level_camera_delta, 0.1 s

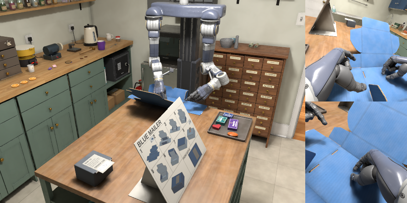R 74 787 1578, 34 94 -7, -26 2 -97, 2, tips 15 35 125, 16 59 126, 7 44 74, -10 40 66, -21 39 59. L 220 723 1500, -74 61 28, 42 9 90, 53, tips 15 0 124, 15 -93 125, 6 -43 75, -10 -40 66, -21 -39 60. Base. Camera 1685, -1 45 89, 100 2 0

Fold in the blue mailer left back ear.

R501521504503500500518t496492501i497519503m500500499r500500499l500500500 L500501496501500498501t500500500i500500500m500500500r500500500l501500500 B500500500
